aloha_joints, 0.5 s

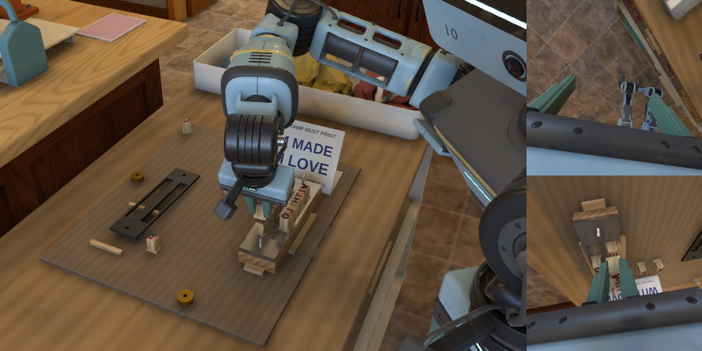R joints 144 39 -109 113 -77 101 12, 447 -242 110, -16 -36 -92, 85 -53 6, 15. L joints 160 59 -86 108 120 -115 57, 414 307 330, 0 0 -100, 0 -100 0, 110. Torso joints 281. Base. Camera 630 496 737, -20 -78 -59, -97 23 2
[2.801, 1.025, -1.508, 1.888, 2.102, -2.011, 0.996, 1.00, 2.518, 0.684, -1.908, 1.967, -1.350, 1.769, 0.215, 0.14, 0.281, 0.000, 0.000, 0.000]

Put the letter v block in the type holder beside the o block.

[2.802, 1.024, -1.507, 1.887, 2.103, -2.012, 0.996, 1.00, 2.482, 0.675, -1.920, 2.040, -1.320, 1.739, 0.413, 0.08, 0.280, 0.000, 0.000, 0.000]
